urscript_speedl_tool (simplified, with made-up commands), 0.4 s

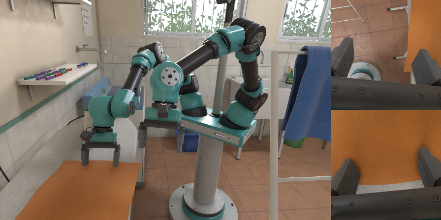R -209 408 565, 0 91 -42, -100 0 -1, 93. L -4 282 475, -6 93 -37, -98 3 22, 94. Camera 1308, 1 35 94, 100 -3 0

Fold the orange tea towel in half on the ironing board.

right: speedl(in_tool([-0.049, -0.056, -0.024, -0.03, 0.05, 0.08]), a=5)
right: rq_move(0)
left: speedl(in_tool([0.000, 0.000, 0.000, 0.00, 0.00, 0.00]), a=5)
left: rq_move(0)
